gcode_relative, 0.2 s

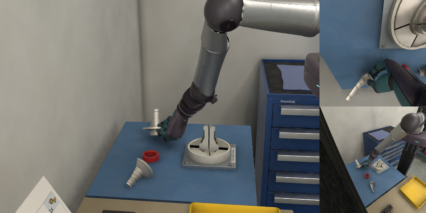R 563 -243 48, 71 -64 -29, -3 38 -92, 1, tips 19 40 124, 25 57 126, 10 55 125, -10 43 56, -22 42 51. Base. Camera 576 1156 690, -1 -93 -37, -100 2 -3

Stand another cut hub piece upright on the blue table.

G91 G1 X-0.1 Y0.2 Z-5.9 A-3.6 B-1.1 C-0.4 S0.5
